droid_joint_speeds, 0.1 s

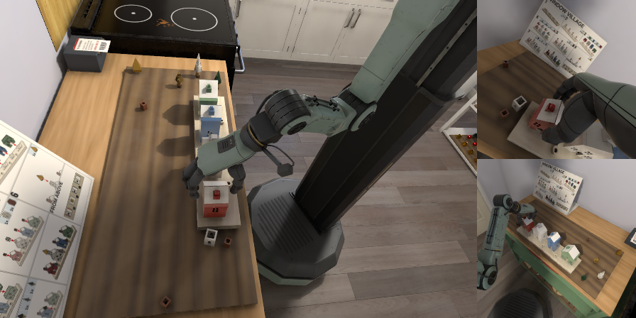R joints -8 1 118 -16 -85 28, 562 30 117, 2 4 -100, 92 -39 0, 74, tips 19 8 149, 31 102 150, 8 102 150, -14 49 77. Torso joints 755. Base. Camera 765 324 695, -41 -47 -78, -86 49 15

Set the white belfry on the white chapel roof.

[0.00, 0.01, 0.03, 0.00, -0.04, -0.01, 0.36, 0.000, 0.000, 0.000, 0.000, 0.000, 0.000, 0.000, 0.000, 0.000, 0.000, 0.000, 0.000, 0.001, 0.000, 0.000, 0.00]
